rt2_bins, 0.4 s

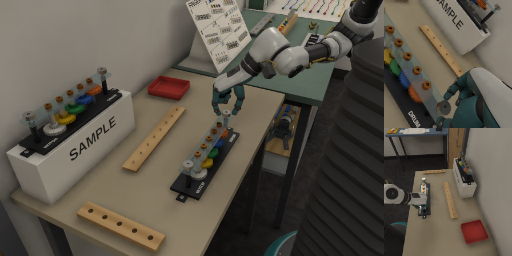R 307 -347 92, 0 0 -100, 87 -49 0, 18, tips 13 23 125, 17 67 125, 7 44 73, -10 40 66, -21 40 60. Base. Camera 765 300 608, -38 -71 -59, -88 47 0

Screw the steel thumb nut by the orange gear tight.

0 128 128 128 128 128 128 251 123 137 127 133 119 127 128 128 128 128 128 128 128 128 128 128 128 128
